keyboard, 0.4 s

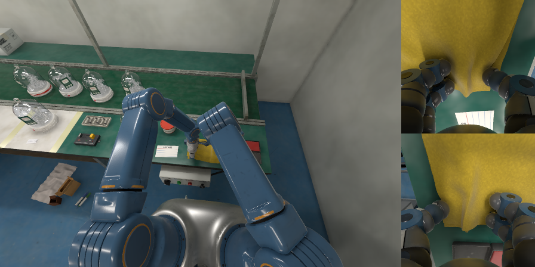R 153 827 407, 0 100 0, 10 0 100, 46, tips 0 -34 115, 15 34 117, -15 35 116. L -42 827 442, 1 100 -1, -9 0 -100, 35, tips 0 29 114, 15 -29 116, -15 -29 116. Camera 850, 0 83 56, 100 0 0

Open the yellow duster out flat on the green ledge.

R> x7 thumb 0 -1 1 index 0 -1 0 L> w2 x7 thumb 0 0 1 index 0 1 1 middle 0 0 1
